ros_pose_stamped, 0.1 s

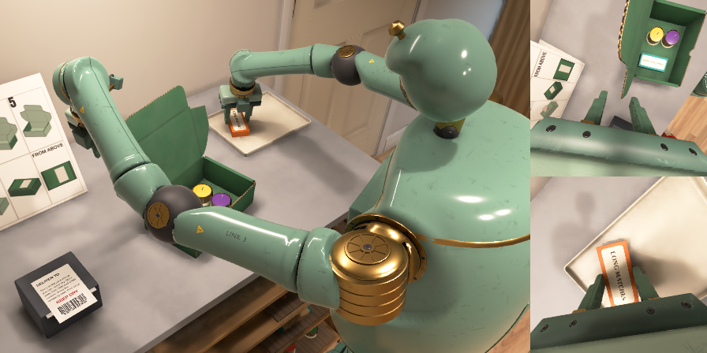R 659 -344 32, 17 -16 -97, -68 -74 0, 49. L 641 157 229, 6 -21 -98, -100 0 -7, 40. Base. Camera -27 719 954, 35 -65 -67, -84 -54 8
right_pose: {position: {x: 0.6590, y: -0.3442, z: 0.0315}, orientation: {x: 0.925, y: -0.361, z: 0.111, w: 0.044}}
right_gripper: {position: 0.0489}
left_pose: {position: {x: 0.6407, y: 0.1568, z: 0.2293}, orientation: {x: 0.700, y: -0.705, z: 0.097, w: 0.051}}
left_gripper: {position: 0.0400}
base: {forward: 0.0000, left: 0.0000, turn_left: 0.000}

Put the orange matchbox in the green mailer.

right_pose: {position: {x: 0.6532, y: -0.3385, z: 0.0735}, orientation: {x: 0.929, y: -0.351, z: 0.113, w: 0.043}}
right_gripper: {position: 0.0390}
left_pose: {position: {x: 0.6407, y: 0.1567, z: 0.2295}, orientation: {x: 0.700, y: -0.705, z: 0.097, w: 0.051}}
base: {forward: 0.0002, left: -0.0002, turn_left: 0.000}
